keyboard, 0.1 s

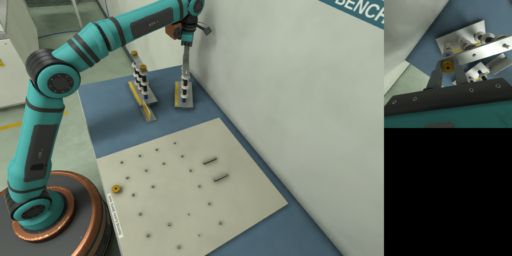R 23 503 882, 0 100 0, -8 0 -100, 25. Base. Camera 701, 7 75 65, 100 -10 0

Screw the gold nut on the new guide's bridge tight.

> e11 x25
